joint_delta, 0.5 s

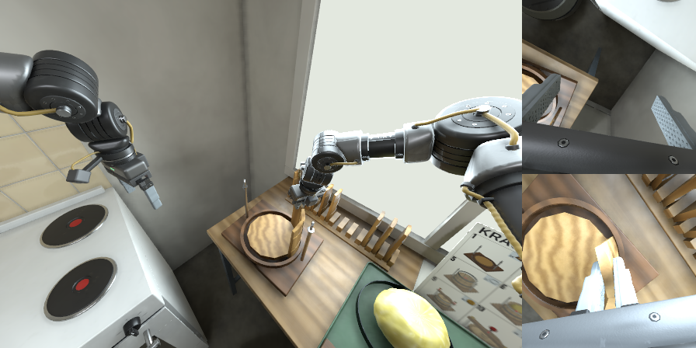R joints 106 13 -118 95 -57 1 -32, 592 -96 184, 24 9 -97, 39 -92 1, 12. L joints 142 47 -133 119 -73 28 129, 442 363 342, 0 0 -100, 41 91 0, 110. Torso joints 755. Base. Camera 136 8 684, 78 7 -62, 9 -100 0

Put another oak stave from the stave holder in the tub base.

R492498498496503494498488 L499499500498500500499500 B500500500
